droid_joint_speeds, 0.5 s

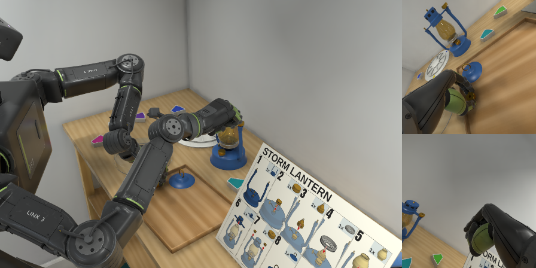R joints 77 33 -62 100 -142 43 -139, 619 -15 303, 56 38 -73, 61 41 68, 0, tips 21 44 81, 18 47 124, 6 44 74, -10 40 66, -22 38 60. L joints 91 27 -113 125 52 -99 137, 400 120 23, 0 0 -100, -82 -58 0, 15, tips 15 -31 124, 23 -59 125, 7 -62 125, -10 -40 61, -21 -39 55. Torso joints 360. Base. Camera 482 -962 870, 5 85 -53, 100 -7 -2

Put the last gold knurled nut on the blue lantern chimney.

[0.00, 0.00, 0.00, 0.00, 0.00, 0.00, 0.00, 1.00, 0.000, 0.000, 0.000, 0.000, 0.000, 0.000, 0.000, 0.000, 0.000, 0.000, 0.000, 0.000, 0.000, 0.000, 0.000, 0.19, 0.07, 0.17, 0.05, 0.24, -0.07, -0.13, 1.00, 0.000, 0.000, 0.000, 0.000, 0.000, 0.000, 0.000, 0.000, 0.000, 0.000, -0.001, -0.006, -0.001, -0.002, -0.005, 0.000, 0.000, 0.000, 0.000]
